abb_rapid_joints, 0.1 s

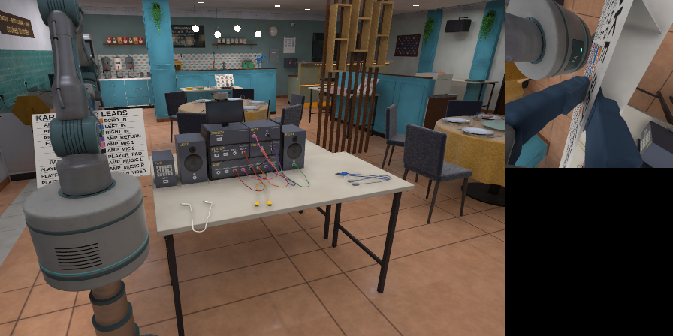R joints -8 17 109 1 84 92, 387 52 1235, -50 -5 -87, 86 9 -50, 2. Torso joints 337. Base. Camera -991 -344 1511, 91 -19 -36, -21 -98 -1
MoveAbsJ [-7.8,16.7,109.4,0.8,83.7,91.5], vmax, fine, tool0;
g_MoveTo 2.2;
Set_torso [337.2];
Set_base [0.0,0.0,0.0];

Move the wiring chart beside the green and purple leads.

MoveAbsJ [-6.9,15.8,111.3,1.8,82.7,92.7], vmax, fine, tool0;
g_MoveTo 0.3;
